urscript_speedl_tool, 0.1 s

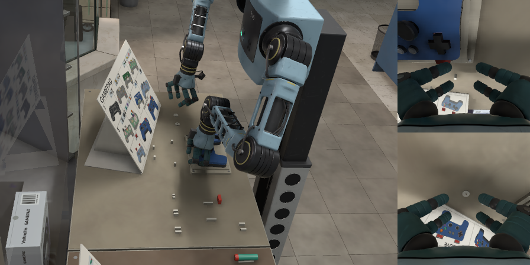R 48 1018 1595, -14 98 -11, 62 0 -79, 44, tips 19 -30 114, 19 30 114, -19 30 114, -19 -30 114. L 109 1027 1265, -21 98 -2, 14 0 -99, 35, tips 19 26 110, 19 -25 110, -19 -25 110, -19 25 110. Base. Camera 1069, 7 58 81, 99 -12 0

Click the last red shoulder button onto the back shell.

speedl(in_tool([-0.001, 0.003, -0.001, 0.00, 0.00, 0.00]), a=5) # right
rq_move(154) # right
set_thumb([0.000, 0.000, 0.000]) # right
set_index([0.000, 0.000, 0.000]) # right
set_middle([0.000, 0.000, 0.000]) # right
set_ring([0.000, 0.000, 0.000]) # right
speedl(in_tool([0.055, 0.213, -0.023, 0.00, 0.00, 0.00]), a=5) # left
rq_move(173) # left
set_thumb([0.000, 0.000, 0.000]) # left
set_index([0.000, 0.000, 0.000]) # left
set_middle([0.000, 0.000, 0.000]) # left
set_ring([0.000, 0.000, 0.000]) # left
set_base([0.000, 0.000, 0.00])
